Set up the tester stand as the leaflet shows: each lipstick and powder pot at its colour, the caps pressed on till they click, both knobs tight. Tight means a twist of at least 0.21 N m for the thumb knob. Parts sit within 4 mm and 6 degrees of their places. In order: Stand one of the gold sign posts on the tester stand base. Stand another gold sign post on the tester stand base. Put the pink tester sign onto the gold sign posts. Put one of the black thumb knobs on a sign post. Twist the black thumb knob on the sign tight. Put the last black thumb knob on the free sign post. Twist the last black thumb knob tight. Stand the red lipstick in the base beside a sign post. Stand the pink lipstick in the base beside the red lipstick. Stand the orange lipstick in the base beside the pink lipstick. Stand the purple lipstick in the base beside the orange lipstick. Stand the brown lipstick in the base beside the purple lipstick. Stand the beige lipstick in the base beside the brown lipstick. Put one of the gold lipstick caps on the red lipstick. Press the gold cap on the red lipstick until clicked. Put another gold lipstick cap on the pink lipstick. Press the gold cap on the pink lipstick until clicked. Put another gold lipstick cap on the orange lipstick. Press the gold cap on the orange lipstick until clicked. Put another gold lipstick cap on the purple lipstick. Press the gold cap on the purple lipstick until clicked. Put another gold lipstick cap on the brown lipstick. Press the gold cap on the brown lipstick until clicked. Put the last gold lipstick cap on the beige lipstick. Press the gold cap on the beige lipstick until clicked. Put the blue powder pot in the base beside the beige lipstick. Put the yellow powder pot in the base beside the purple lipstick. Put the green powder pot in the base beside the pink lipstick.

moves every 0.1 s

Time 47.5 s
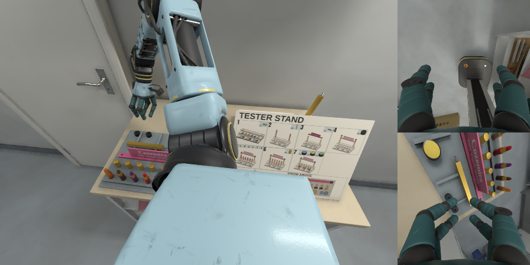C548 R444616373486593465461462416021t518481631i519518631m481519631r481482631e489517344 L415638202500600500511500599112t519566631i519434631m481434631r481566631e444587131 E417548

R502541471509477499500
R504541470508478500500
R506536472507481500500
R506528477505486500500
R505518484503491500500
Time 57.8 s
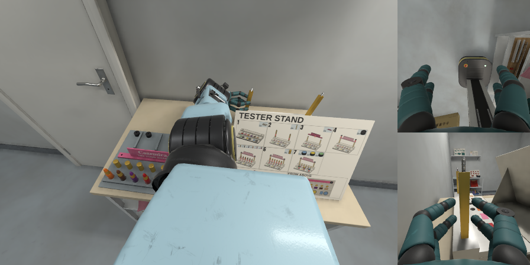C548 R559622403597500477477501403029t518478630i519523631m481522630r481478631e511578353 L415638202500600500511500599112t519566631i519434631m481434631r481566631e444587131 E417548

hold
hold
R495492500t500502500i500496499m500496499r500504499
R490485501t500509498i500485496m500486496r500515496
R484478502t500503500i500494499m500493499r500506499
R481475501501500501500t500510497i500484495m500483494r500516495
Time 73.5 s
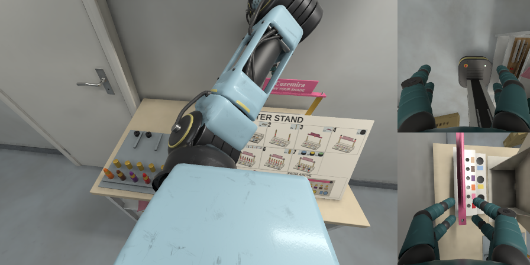C548 R568582403537591484486489402030t519477631i519524631m481523631r481477631e540521336 L415638202500600500511500599112t519566631i519434631m481434631r481566631e444587132 E417548

R436534507501505493500
R438539505501505495500
R440541504501504497500
R440541502502503500500
R440540501503502502500
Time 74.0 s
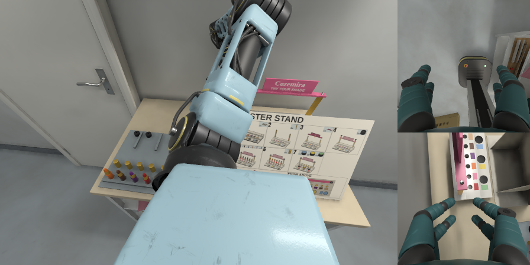C548 R545597406543589483480491402030t519477631i519524631m481523631r481477631e530522343 L415638202500600500511500599112t519566631i519434631m481434631r481566631e444587131 E417548

R440538499504502504500
R439536497504501505500
R438534494504499506500e491513510
R436531491504498507500
R435528488504497508500
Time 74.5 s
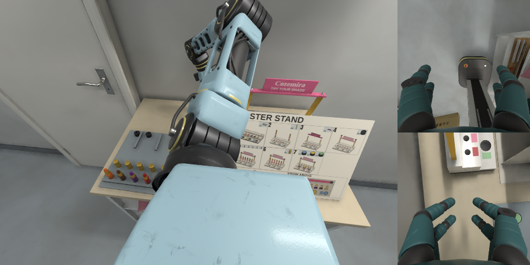C548 R516613404537592488480496402030t519477631i519524631m481523631r481477631e525527348 L415638202500600500511500599112t519566631i519434631m481434631r481566631e444587131 E417548

R435524485504497509500
R435522482504496510500
R435519479504495510500
R435518477503494511500
R435516476503493511500
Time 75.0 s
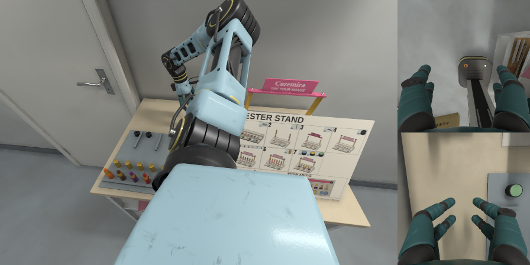C548 R492621398527596495486498401030t519477631i519524631m481523631r481477631e521530351 L415638202500600500511500599112t519566631i519434631m481434631r481566631e444587131 E417548

R435516474502492511500
R436516473501491511500
R437516471501490511500
R437517470501489512500
R439516469501488512500
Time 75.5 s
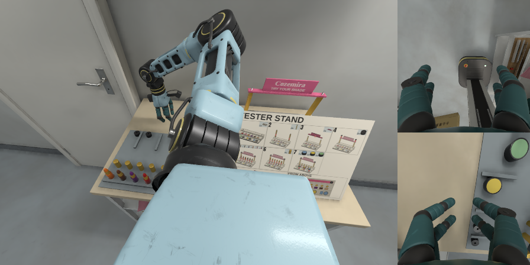C548 R465629387513599499499499400030t519477631i519524631m481523631r481477631e516537354 L415638202500600500511500599112t519566631i519434631m481434631r481566631e444587131 E417548

R443515470500488511500
R453512475500490509500
R465509480500493507500
R479506488500495505500
R489503493
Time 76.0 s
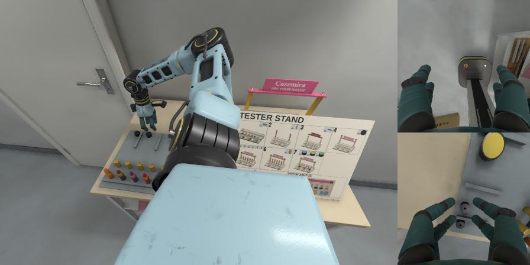C548 R446634378501600500512500401030t519477631i519524631m481523631r481477631e511546356 L415638202500600500511500599112t519566631i519434631m481434631r481566631e444587131 E417548

hold
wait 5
R502499499
hold
hold
hold
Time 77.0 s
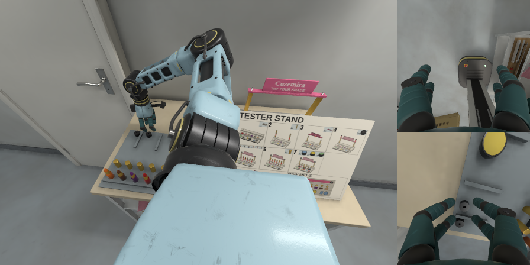C548 R445634377500600500513500401030t519477631i519524631m481523631r481477631e511546357 L415638202500600500511500599112t519566631i519434631m481434631r481566631e444587131 E417548

R502511499t500496500i500503500m500504500r500497500
R502523498
R502529498r500497500
R501527498
R501520499
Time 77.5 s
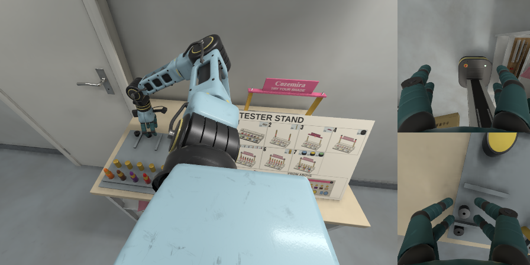C548 R445642377500600500513500401037t519474631i519526631m481527631r481474631e509550357 L415638202500600500511500599112t519566631i519434631m481434631r481566631e444587131 E417548

R501515498
R501509499501500501500
hold
hold
hold
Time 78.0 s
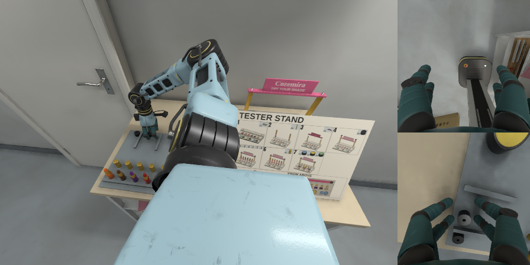C548 R445647377500600500513500401037t519473631i519527631m481527631r481474631e508552357 L415638202500600500511500599112t519566631i519434631m481434631r481566631e444587131 E417548

hold
R501500499t500510500i500490500m500490500r500510500
Rt500503499i500495499m500496499r500504499
R501501499t500504500i500496500m500497500r500504500
Rt500504500i500495500m500496500r500505500
Rt500504501m500497501r500504501
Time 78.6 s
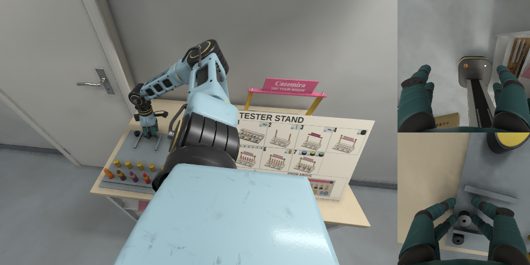C548 R445647377500600500513500401023t519480631i519520631m481521631r481480631e508553357 L415638202500600500511500599112t519566631i519434631m481434631r481566631e444587131 E417548

Rt500504500
Rt500501499i500498499m500498499r500502499
Rt500503498i500494497m500493497r500507497
Rt500506498i500490496m500488496r500512495
Rt500506498i500490496m500488496r500513495
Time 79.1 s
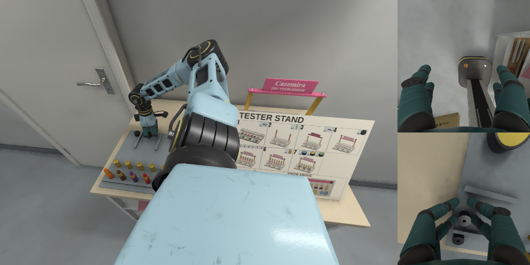C548 R445647377500600500513500401009t519486629i519511628m481520630r481482631e508553357 L415638202500600500511500599112t519566631i519434631m481434631r481566631e444587131 E417548

hold
Ri500497499
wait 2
R501489499500499500500
R501478499500497500500
R501462499500491500500
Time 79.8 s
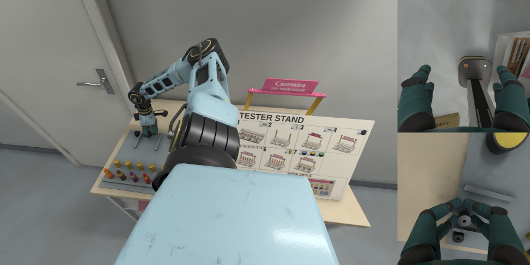C548 R445646377500600500514500401002t519489628i519507627m481520630r481482630e509551357 L415638202500600500511500599112t519566631i519434631m481434631r481566631e444587131 E417548

R501451499500485499500e511480497
R500441500500479499500e513479496
R499436501501476499500
R499433501500475499500
R500433501500475500500
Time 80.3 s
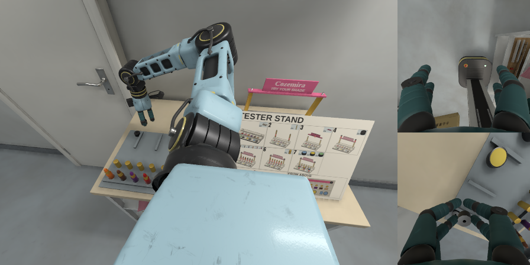C548 R445622378500600501540501408002t519489628i519507627m481520630r481482630e514542355 L415638202500600500511500599112t519566631i519434631m481434631r481566631e444587131 E417548

R502435500499475500500
R503440499499476500500
R503450497499479500500
R502462496499484500500
R501477496
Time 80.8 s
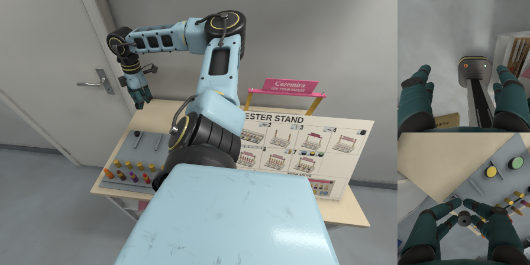C548 R445601378500600501565501424002t519489628i519507627m481520630r481482630e518536353 L415638202500600500511500599112t519566631i519434631m481434631r481566631e444587132 E417548

hold
hold
hold
R501499499
hold
B497500498
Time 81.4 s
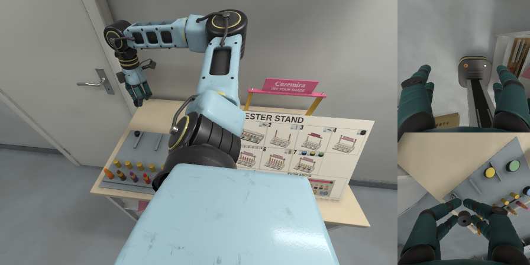C548 R445597377500600500569500428002t519489628i519507627m481520630r481482630e518536353 L415638202500600500511500599112t519566631i519434631m481434631r481566631e444587131 E417548

B488499492
B474497484
B461496475
B449495468
B441495463
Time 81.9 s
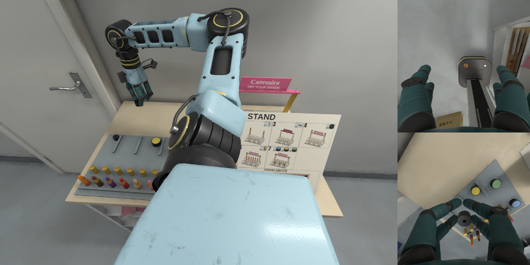C548 R446597377500600500569500428002t519489628i519507627m481520630r481482630e515535353 L416638202500600500512500599112t519566631i519434631m481434631r481566631e444587130 E417548

R502499498500499500500 B436494460
B435495458
B436495459
B441495463
B449495468
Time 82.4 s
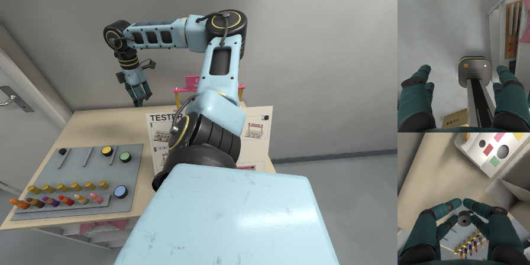C548 R445597377500600500570500428002t519489628i519507627m481520630r481482630e513536353 L415638202500600500511500599112t519566631i519434631m481434631r481566631e442587130 E417548

B460497474
B473498482
B487499491
hold
hold
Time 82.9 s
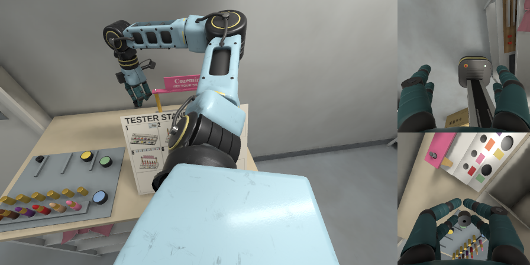C548 R445597377500600500570500428002t519489628i519507627m481520630r481482630e517536353 L415638202500600500511500599112t519566631i519434631m481434631r481566631e444587132 E417548

R498500500
hold
hold
hold
hold
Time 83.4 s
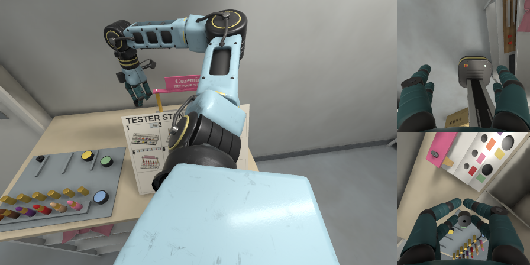C548 R445597377500600500570500428002t519489628i519507627m481520630r481482630e518536353 L415638202500600500511500599112t519566631i519434631m481434631r481566631e444587131 E417548

hold
hold
hold
hold
E506499
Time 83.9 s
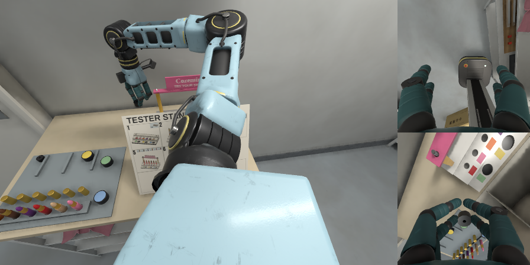C548 R445597377500600500570500428002t519489628i519507627m481520630r481482630e518536353 L415638202500600500512500599112t519566631i519434631m481434631r481566631e444587131 E417548

E527497
E559494
E590490
E607488
E604488
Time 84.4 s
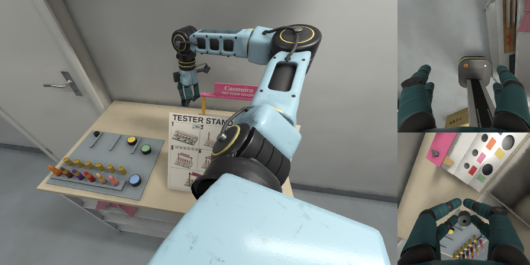C546 R500598387500600500540500408002t519489628i519507627m481520630r481482630e560537339 L411639234500600500546500589112t519566631i519434631m481434631r481566631e413588157 E437546

E578491
hold
hold
hold
hold
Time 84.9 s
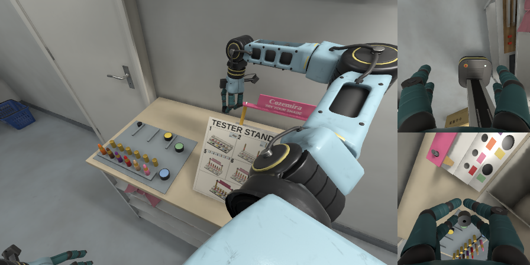C545 R534598384500600500520500402002t519489628i519507627m481520630r481482630e582537324 L414639253500600500563500577112t519566631i519434631m481434631r481566631e400588178 E450545

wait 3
R510496496500499501500
R521493494500498501500
R537488491500496502500
R550484488500494502500
R560480486500493503500
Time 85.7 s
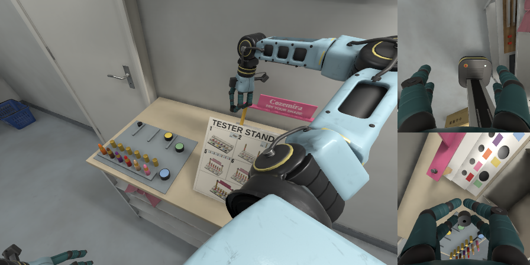C545 R543595382498600500523500403002t519489628i519507627m481520630r481482630e586532317 L414639253500600500563500577112t519566631i519434631m481434631r481566631e400588177 E450545

R565479486500492503500
R566478486499492503500
R567478487499492502500
R567477488499492501500
R567477489499492500500
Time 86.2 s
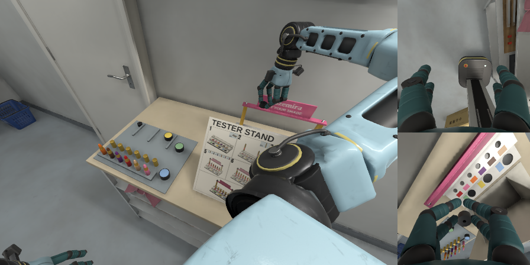C545 R567588377494600499533501406002t519489628i519507627m481520630r481482630e592528303 L414639253500600500563500577112t519566631i519434631m481434631r481566631e400588178 E450545

R567476489500492500500e508503484
R567477490500492500500
R568479490500491500500
R569483489500490499500
R569490488500488499500
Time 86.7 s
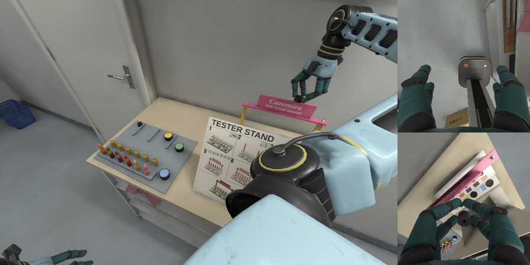C545 R598578374492600498545502411002t519489628i519507627m481520630r481482630e595529298 L414639253500600500563500577112t519566631i519434631m481434631r481566631e400588178 E450545

R568498486501486498500
R564508487502484497500
R557517488503482497500
R544522493502482496500
R530524499502484496500
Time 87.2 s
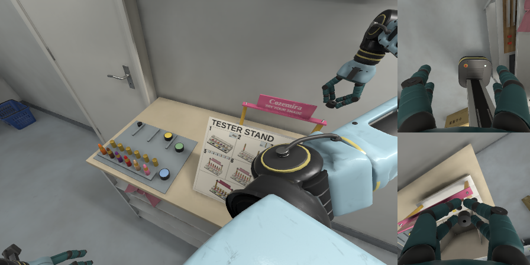C545 R621581369494600499562503422002t519489628i519507627m481520630r481482630e596534299 L414639253500600500563500577112t519566631i519434631m481434631r481566631e400588178 E450545

R514522505501487495500
R503520509501490495500
R498513508
R498507505
R499502501501499499500
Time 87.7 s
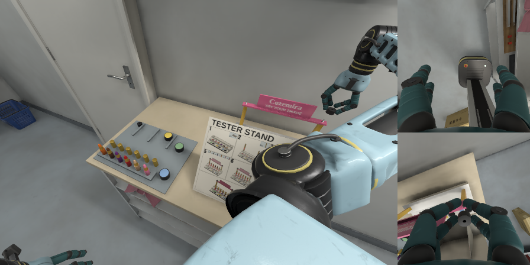C545 R626589372499600500574500432002t519489628i519507627m481520630r481482630e597537301 L414639253500600500563500577112t519566631i519434631m481434631r481566631e400588178 E450545

hold
hold
hold
hold
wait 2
R500500500497500500500
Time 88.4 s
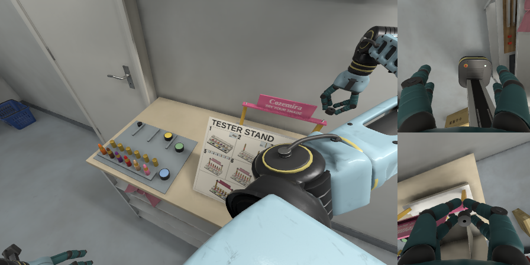C545 R626589372500600500574500433002t519489628i519507627m481520630r481482630e597537301 L414639253500600500563500577112t519566631i519434631m481434631r481566631e400588178 E450545

R501501501495500500500
R500502501
R500503500
R500506499499500500500
R500510498
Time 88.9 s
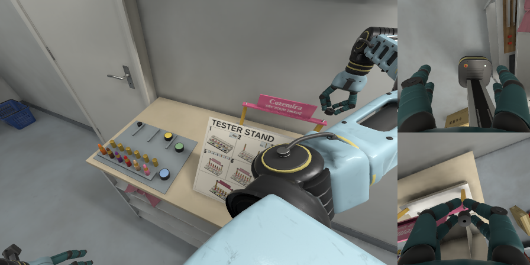C545 R626590372500600496574497433002t519489628i519507627m481520630r481482630e595537304 L414639253500600500563500577112t519566631i519434631m481434631r481566631e400588177 E450545

R500513498
R500515498
R500515499
R500514499
R500512498
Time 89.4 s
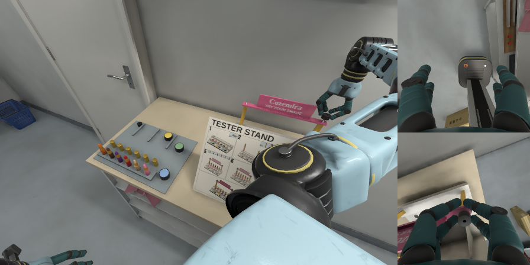C545 R626596372499600495574497433002t519489628i519507627m481520630r481482630e596539305 L414639253500600500563500577112t519566631i519434631m481434631r481566631e400588178 E450545

R500510498
hold
hold
hold
R503499496502523499500
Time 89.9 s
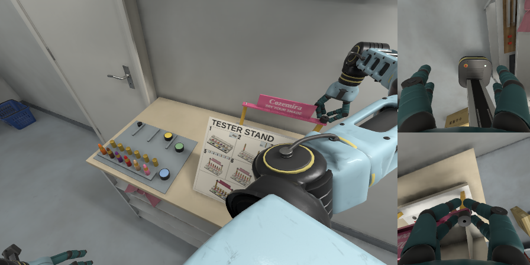C545 R626600372500600495574497433002t519489628i519507627m481520630r481482630e596540305 L414639253500600500563500577112t519566631i519434631m481434631r481566631e400588178 E450545

R505499492503546498500e504497489
R506499489503565497500
R504499487501571498500
R502500487500573499500
R499500487500573499500
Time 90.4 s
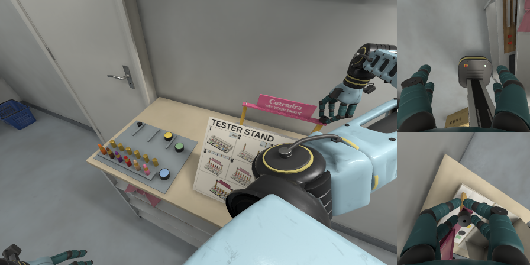C545 R628599369500600498503498400002t519489628i519507627m481520630r481482630e597537300 L414639253500600500563500577112t519566631i519434631m481434631r481566631e400588178 E450545

R496500488500573499500e499487489
R494500489500573499500e499488490
R492500490500573499500
R491500492500573499500
R489500494500573499500
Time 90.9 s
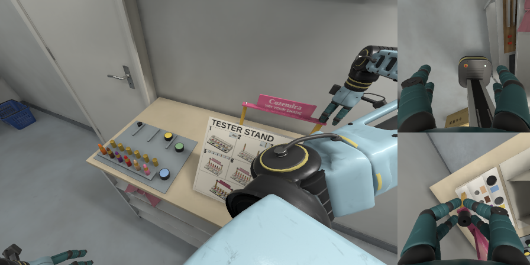C545 R626599365500600499421499438002t519489628i519507627m481520630r481482630e596531296 L414639253500600500563500577112t519566631i519434631m481434631r481566631e400588178 E450545

R489500496500570499500
R492500498500551500500
hold
hold
hold
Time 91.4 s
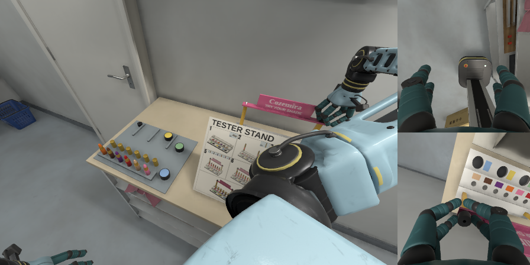C545 R623599364500600499400500509002t519489628i519507627m481520630r481482630e594526296 L414639253500600500563500577112t519566631i519434631m481434631r481566631e400588178 E450545

hold
hold
R500499499500497500500t500499500i500502501m500490497r500509497
R501499498501491500500t500493502i500509503m500496499r500502499
R504499499501473500500t500487502i500516504m500504500r500495500e505508494
